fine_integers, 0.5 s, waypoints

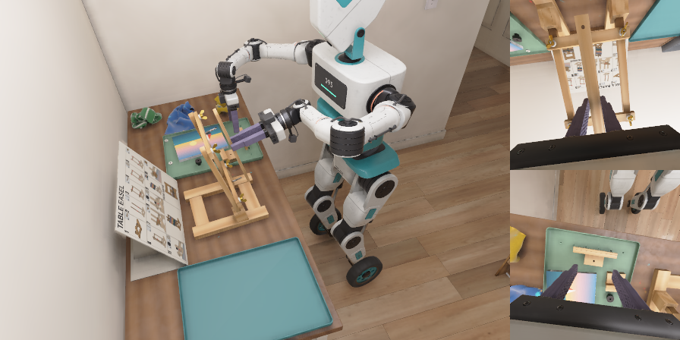R 437 -280 120, 1 0 -100, 15 99 0, 83. L 545 48 289, 97 -10 -22, 10 99 0, 27. Base. Camera 794 951 1042, -24 -69 -69, -91 40 -9
43702,-27954,11965,2368,31274,20,8254,54466,4800,28879,915,17909,-764,2660,0,0,0

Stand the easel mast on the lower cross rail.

43697,-27954,11957,2395,31274,40,8254,55104,4723,28764,929,17896,-788,0,0,-1,0
